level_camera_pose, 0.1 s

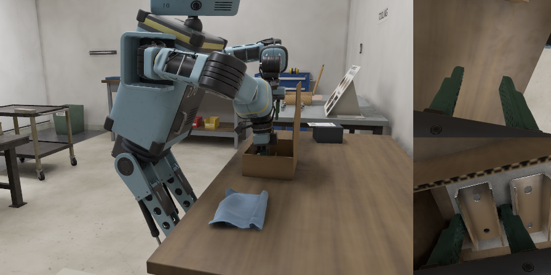R 196 358 1078, 13 99 -5, 31 0 95, 42. L 255 236 1360, 0 100 1, -95 0 30, 44. Base. Camera 378, 0 23 97, 100 1 0
R549589519513599495531500595042 L564559590500600501405500530044 B500500500

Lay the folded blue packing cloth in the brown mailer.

R549588520513599495531500595050
